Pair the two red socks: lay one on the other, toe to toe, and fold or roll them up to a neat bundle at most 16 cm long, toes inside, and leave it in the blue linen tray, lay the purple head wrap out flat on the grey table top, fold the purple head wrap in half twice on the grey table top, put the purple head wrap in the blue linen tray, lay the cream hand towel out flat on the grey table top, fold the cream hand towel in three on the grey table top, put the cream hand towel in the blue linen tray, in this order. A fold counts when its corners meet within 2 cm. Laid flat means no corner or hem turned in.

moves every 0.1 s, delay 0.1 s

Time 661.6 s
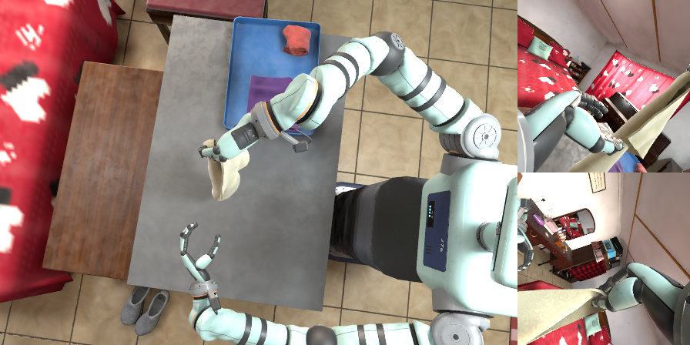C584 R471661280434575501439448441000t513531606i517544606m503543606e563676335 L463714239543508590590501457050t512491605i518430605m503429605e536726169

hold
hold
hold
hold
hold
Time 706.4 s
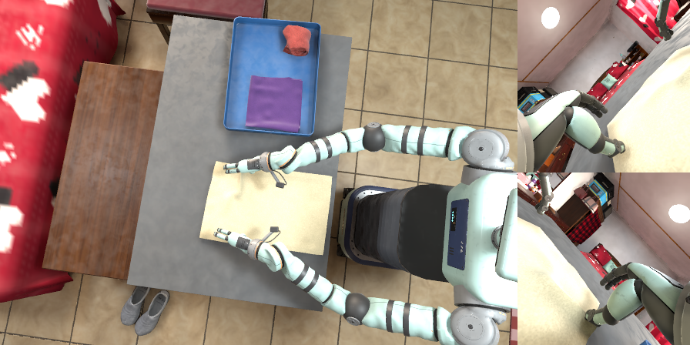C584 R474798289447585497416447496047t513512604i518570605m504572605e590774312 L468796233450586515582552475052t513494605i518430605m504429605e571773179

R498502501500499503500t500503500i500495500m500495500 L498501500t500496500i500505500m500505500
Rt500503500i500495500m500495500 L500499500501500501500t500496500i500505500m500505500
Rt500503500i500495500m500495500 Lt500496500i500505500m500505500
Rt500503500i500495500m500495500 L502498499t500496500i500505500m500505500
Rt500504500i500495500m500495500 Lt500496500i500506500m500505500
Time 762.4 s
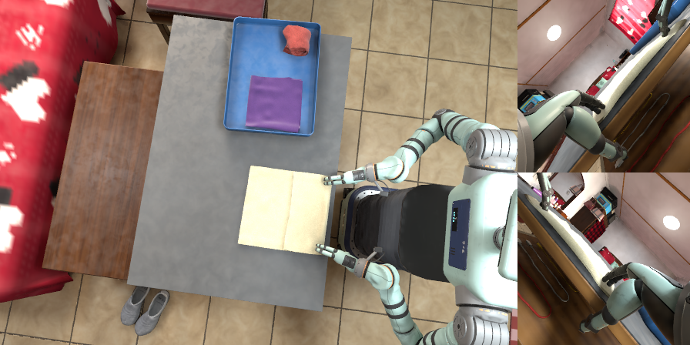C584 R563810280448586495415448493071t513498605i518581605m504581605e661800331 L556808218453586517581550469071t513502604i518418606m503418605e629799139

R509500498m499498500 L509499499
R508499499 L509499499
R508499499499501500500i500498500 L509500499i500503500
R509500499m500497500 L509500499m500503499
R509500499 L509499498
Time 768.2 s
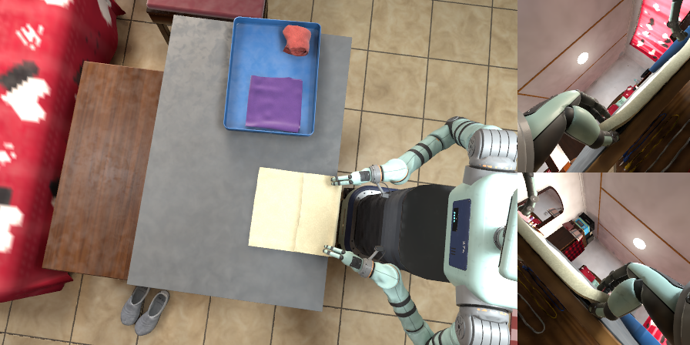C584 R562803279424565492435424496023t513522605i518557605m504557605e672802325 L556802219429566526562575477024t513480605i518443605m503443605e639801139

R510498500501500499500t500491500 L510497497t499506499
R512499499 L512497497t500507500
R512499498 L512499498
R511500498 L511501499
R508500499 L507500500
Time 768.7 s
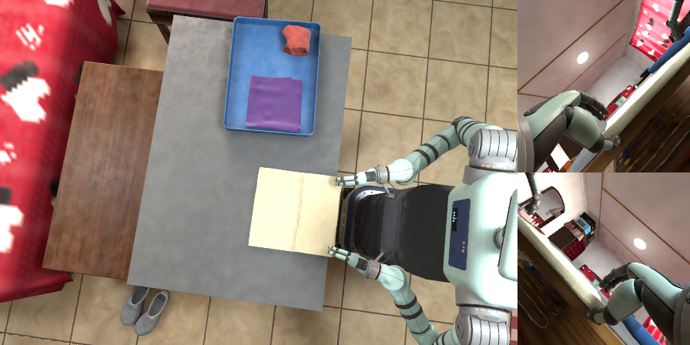C584 R568803278425565493435424495040t512513604i518565605m504566605e677800324 L561802218430567526562575477039t512486604i518434605m503434605e643800138

L503499500
L501499500
hold
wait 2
R500502500500500502500 L501502500500500502500e500499498
R499506500499500504500 L500506500501500503500
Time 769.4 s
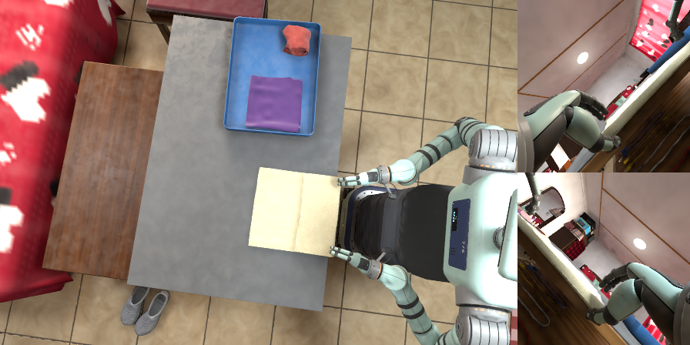C584 R569804278425565493435424495040t512513604i518565605m504566605e680800324 L562802218430567526562575477040t512487604i518434605m503434605e645800138

R498508500499500504500 L499508500501500503500
R498509500500500503500e504503489 L499509500501500503500
R498509500500500503500 L499509500501500503500
R499508500 L499508500501500502500
R500504500 L500504500
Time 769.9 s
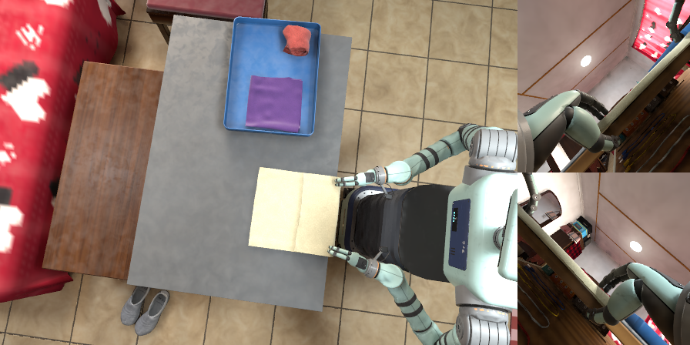C584 R567808278421560492440420496040t512513604i518565605m504566605e683801317 L562807218426562527558578478040t512487604i518434605m503434605e647800139

hold
hold
R500499500 Li500501500
R500499500500500501500 L499499500
R498497500500500503500 L498498500501500502500m500501500
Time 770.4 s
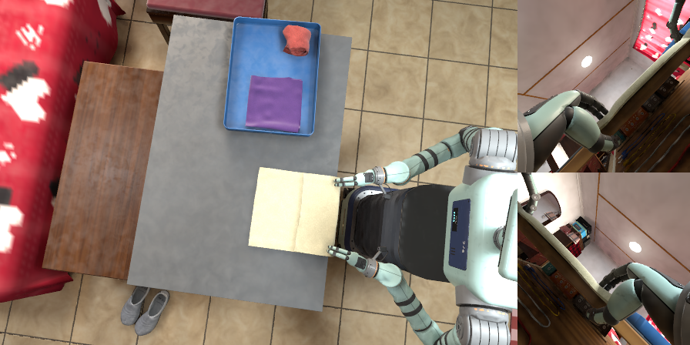C584 R567810278420560492440420496041t512513604i518566605m504566605e683801316 L561808218426561527557579478040t512487604i518434605m503434605e648800139

R497496501500501504500m499499499e501502490 L496497500502501505500
R496496501499501505500 L495497501502501506500i500501500
R497496500499500505500 L496497501501500505500
R499497500500499503500m500500501
L501498500501500501500
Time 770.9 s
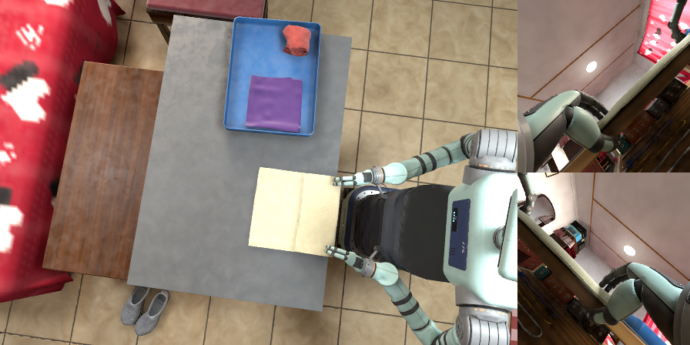C584 R565808279416553492447416497040t512513604i518566605m503565605e685803310 L559807218421555529551584480040t512487604i518435605m503435605e647801140

L501498500
hold
Rt500503500i500498500m500497499 Lt501497500i500503500m500503500
R499496499500501501500t500505500i500495500m500494499 L500494501t501495500i500505500m500505500
R498493498 L499491501i500505500m500505500
Rt500504500i500496500m500496500 L500493500t500496500i500505500m500505500
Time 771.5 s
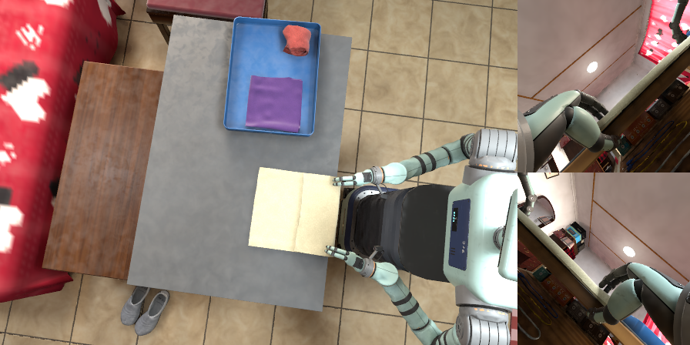C584 R565808279415553492447415497036t512515604i518564605m503563605e684803309 L559806219421554529550584480035t513485604i518437605m503437605e647801140

Rt500504500i500496500m500496500 Lt500497500i500505500m500505500
R501498500t500504500i500496500m500496500 Lt500497500i500505500m500505500
Rt500504500i500496500m500496500 Lt500496500i500505500m500505500
Rt500504500i500496500m500496500 Li500505500m500505500
Rt500504500i500496500m500496500 Lt500496500i500505500m500505500
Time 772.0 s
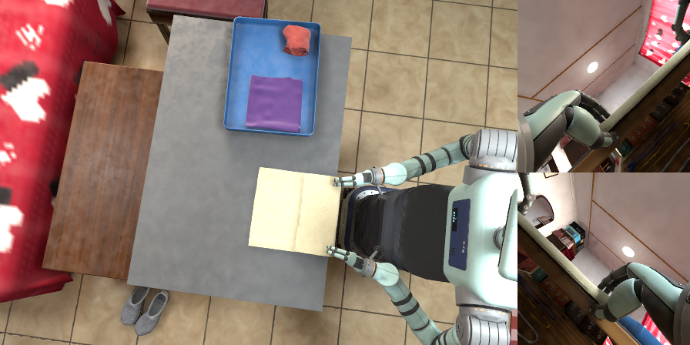C584 R564806278415552492448415497024t512520604i518557605m503556605e684803309 L559805219421554529550584480023t513480604i518445605m503444605e646801140

R501498500t500504500i500496500m500496500 Lt500496500i500505500m500505500
Rt500504500i500496500m500496500 Lt500496500i500506500m500505500
Rt500504500i500496500m500495500 Lt500496500i500506500m500506500
Rt500504500i500496500m500495500 Lt500495500i500507499m500507499
Rt500505500i500495500m500495500 Lt499495500i500508499m500507499
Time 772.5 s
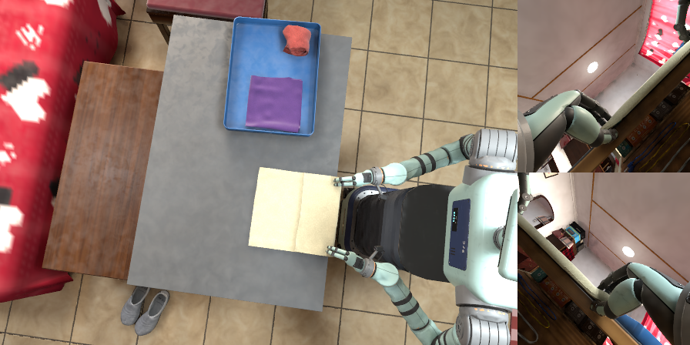C584 R564806278415552492448415497014t513526604i518552605m503551605e684803309 L559805219421554529550584481013t513476605i518450606m503450606e646801140

Rt500505500i500495500m500494500 Lt499494500i500509499m500508499
Rt500505500i500494500m500493499 Lt499494500m500506499
Rt500506500i500493500m501497499 Lt500493499i499504498m500503498
Rt500507499i500492499 Li499507498m500506497
Rt500502499i500491498 Lt500488496i499510496m501509496
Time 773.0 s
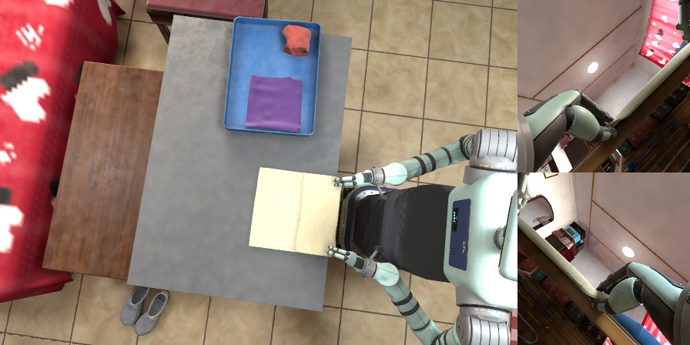C584 R564806278415552492448415497008t513528605i518548607m503550607e684803309 L559804219421554529550584481007t513474606i518455606m503453608e646801140

Rt500508497m500493497 L500500500t501484495i499513495m501511496
Rt500512496i499490497m500492497 Lt501484495
Rt500513496m500492497
Rt500512497
Rt500511497
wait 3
R499494501500500498500 L499495500499499497500
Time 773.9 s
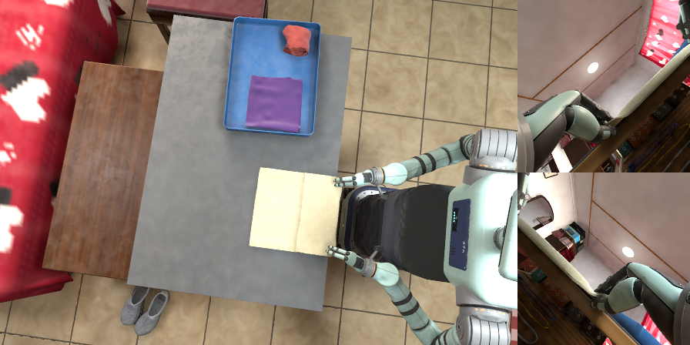C584 R564806278415552492448415497006t514529605i519546607m503549607e684803309 L559804219421554529550584481005t513472605i519455606m503453608e646801140

R498488501499499495500e492500513 L498490500498499494500
R494484501499499492500 L494485501498499492500
R489482502499499490500t500512496 L489482502499500491500
R486484502499499490500 L486483502499500490500
R484485502499500490500t500514496i498492497 L484484502499500490500
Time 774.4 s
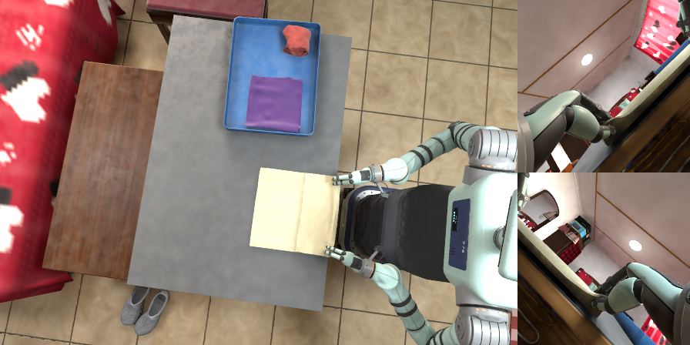C584 R561800279423563490437422497004t514529605i519544606m503546606e675803321 L555799219428564527561577479003t514471605i519457606m503455607e641801141

R485483502498501490500t500515495i498491496m500494497 L485483502499500490500
R486482501498500490500t500516495i499490496 L486482502498500490500
R486482502499500490500t500515495i499491496 L486482502498500489500
R485482502499500489500t500516495i499490496 L486482502499500489500
R485482502498500488500 L485483502499500489500e466496512
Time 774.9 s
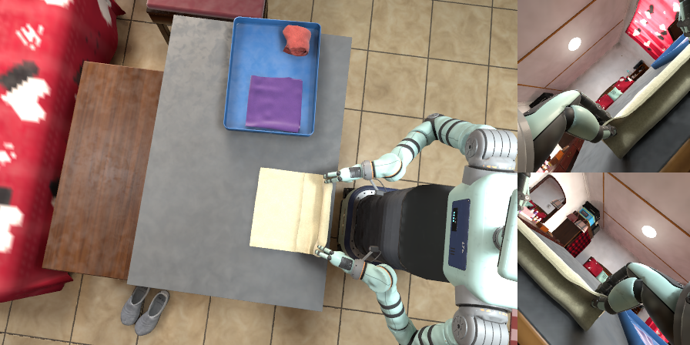C584 R552792280436576489423436499003t514530605i518545606m503546606e654802328 L546790220443578525575562477003t514472605i519457606m503455607e624801144

R485483502498500488500i499489496 L484483502498500488500
R485483502498500488500 L484483502498500488500
R484484502498500488500 L484484502498500488500
R483485502499500487500e458489493 L483486502498500487500
R482486502498500486500 L482487502498500486500
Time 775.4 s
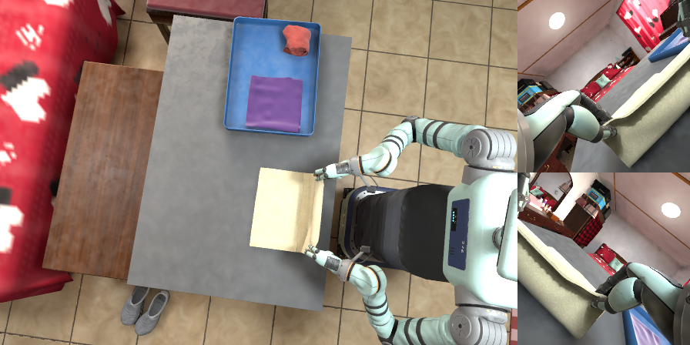C584 R543785281455588486411455501003t514530605i517544606m503545606e633800325 L537783222462590522587543476003t514472605i519457606m503455607e606799153

R481488503498500486500 L482488503498500486500
R481490503498500485500 L481490503498500485500
R480492503498500485500 L479492502498500485500
R480494503498500485500 L479495502498500485500
R480497503498500486500 L479497503498500486500
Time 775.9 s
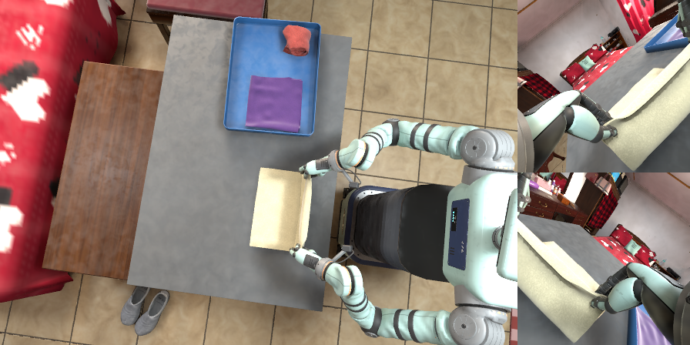C584 R533781282482597482402482502003t514529606i517544606m503545605e611792320 L525779223490598519595515474003t514472605i519457606m503456607e589791165

R480499503499500487500 L479499503498500487500
R480502504499501487500 L480502503498499487500
R480505504498500487500 L480505503498499488500
R481508503498500488500 L481508502498500488500
R482510502499501489500 L482510502498500489500
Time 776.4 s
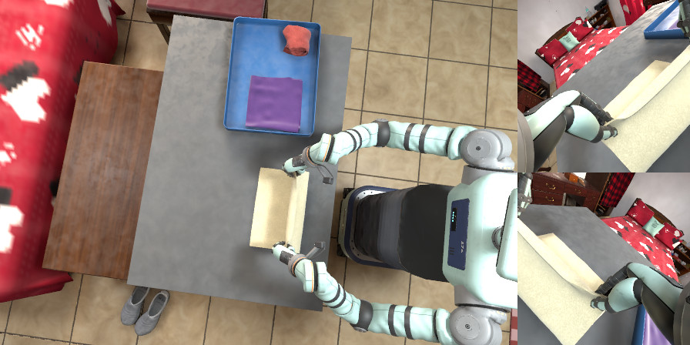C584 R522784284509597479400509502003t514529606i517544606m503545605e598781317 L514781225516598516596489474003t514473606i519458606m503456607e577781172

R483511502499500489500 L482511502498500489500
R484511502499500489500m501495498 L483512501499500489500
R485512503499501491500 L484513501499499491500
R485513502499501493500 L485514502498499493500
R486514503499500495500 L486514502499500495500
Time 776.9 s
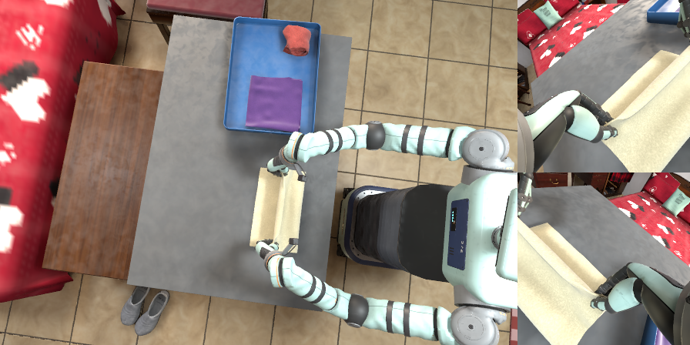C584 R514791285529593476405530502003t514529606i517544606m503545605e589772312 L504789226536592513591468475003t513473606i519458605m503457606e570771178

R487514503500500497500 L486513501500500497500
R487514502 L487514501
R488514502 L487514501499499501500t501483494
R489514503 L488514501
R490513503 L490513501
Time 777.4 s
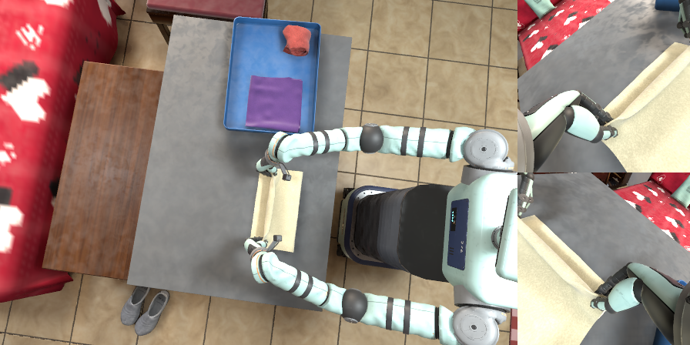C584 R506799286534591476406535501003t514529606i517544606m503545605e584765309 L496797227541590512589462475003t513473606i519458605m503457606e566764184

R492509502 L492509500
R496505501 L496505499
R499501500 L499501499
Rt500513496i500493497m500496499
Rt500510497i500495498m500497499 L502499499
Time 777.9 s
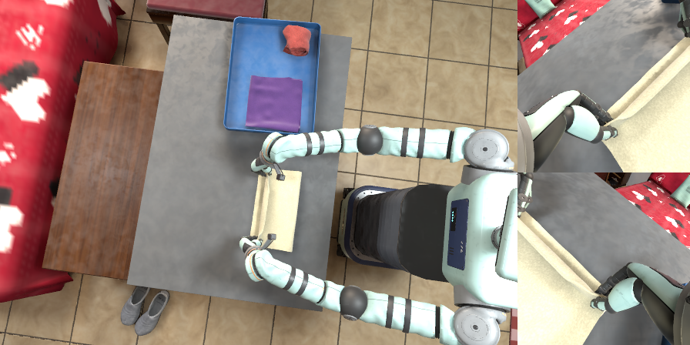C584 R502803286533591476406534501003t514529606i517544606m503545605e582762307 L493801228541591512590463475003t514473605i519458605m503457606e565760187

hold
hold
hold
R503498500 L503498499
hold
Rm501497499
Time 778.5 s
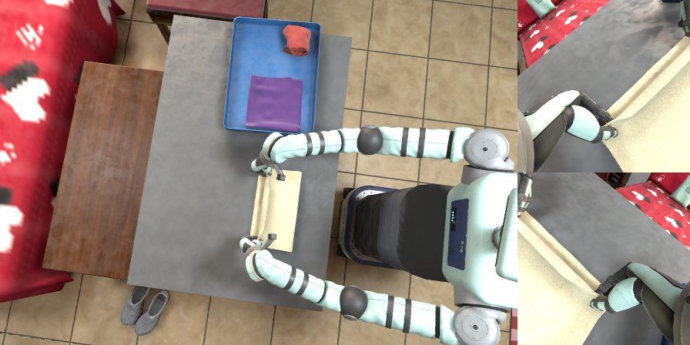C584 R502803286533591476406534502003t514529606i518544606m503545606e582762307 L493801228540591512590463475003t514473605i519458605m503457606e565760186

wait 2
R500497499500500501500t499508498i500496499m500499499 L500495500501500502500t500485495i498508497m500504497
R498496499500500502500t499501499i500504500m500505500 L498493501501500503500t500494498i499497500m500496499
R496496500501500504500t499492499i500512500m500512500 L497494501501500505500t499505499i499486501m500489499
R495497500501500506500t499489499i499512499m500512499 L496496501502500506500t499509499i500482500m500487499
R496498500501500507500t499489499i500514499m500511500 L496497501502500507500t499510499i499482499m500485499
